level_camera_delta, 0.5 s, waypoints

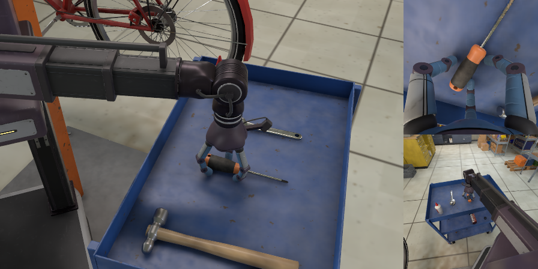R 61 771 715, 0 100 0, -29 0 -96, 58, tips 0 -38 147, 32 18 147, -32 18 147. Camera 1591, 1 68 73, 100 -1 0

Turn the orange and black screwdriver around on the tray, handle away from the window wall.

R501500498500499500481t500510500i491495500m509495500
